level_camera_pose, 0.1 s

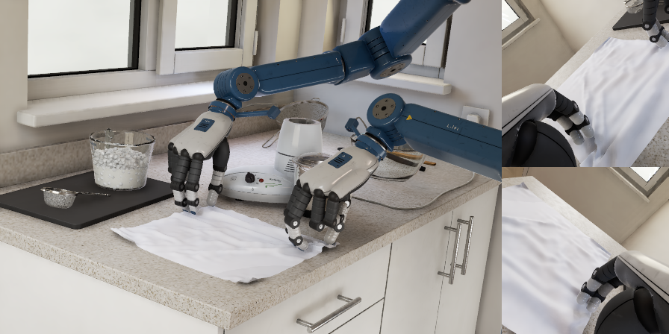R -68 505 1677, -1 100 -1, -57 -1 -82, 52, tips 21 30 176, 34 103 178, 9 103 178, -14 58 93, -31 56 85. L 169 506 1493, -5 100 5, 86 2 52, 52, tips 21 -30 176, 33 -103 178, 9 -103 178, -14 -57 94, -31 -56 85. Camera 532, 2 24 97, 100 -8 0
R483626669499600499443499418052t500500500i500500500m500500500r500500500l500500500 L542626623495600505586502552052t500500500i500500500m500500500r500500500l500500500

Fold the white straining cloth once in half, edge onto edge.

R483628669 L542628623494600505586502552052t500501501i500500501
